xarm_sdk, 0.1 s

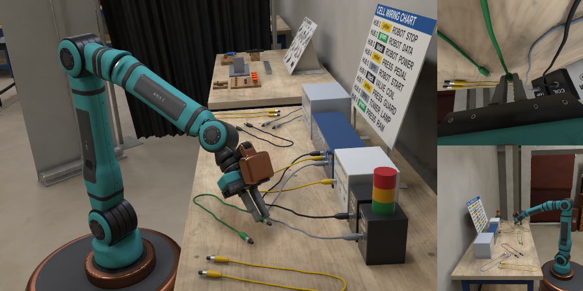R 615 -399 43, 46 -54 -71, 76 65 0, 13. Base. Camera 674 -1350 608, -14 92 -37, 99 12 -8
arm.set_servo_cartesian([615.1, -398.8, 43.0, -179.7, 45.1, 131.0])
arm.set_gripper_position(103)
base.move(0.0, 0.0, 0.0)

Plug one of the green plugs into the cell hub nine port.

arm.set_servo_cartesian([629.5, -362.4, 72.9, -180.0, 45.1, 138.4])
arm.set_gripper_position(1)
